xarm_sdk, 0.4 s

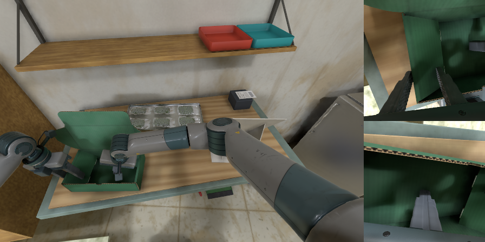R 480 302 848, 11 38 -92, -5 93 38, 0. L 435 450 894, 9 -14 -99, 2 -99 14, 52. Base. Head 0 46. Camera 133 2 1540, 69 0 -72, 0 -100 0
right.set_servo_cartesian([480.4, 302.3, 848.2, 157.8, 7.0, -179.5])
right.set_gripper_position(0)
left.set_servo_cartesian([435.3, 450.3, 894.2, 171.7, -5.2, 1.8])
left.set_gripper_position(346)
base.move(0.0, 0.0, 0.0)
head.move(-0.1, 45.9)

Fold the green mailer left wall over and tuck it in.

right.set_servo_cartesian([479.6, 302.2, 838.9, 158.1, 7.0, -179.5])
right.set_gripper_position(2)
left.set_servo_cartesian([437.0, 452.1, 877.3, 176.7, -4.2, 1.4])
left.set_gripper_position(287)
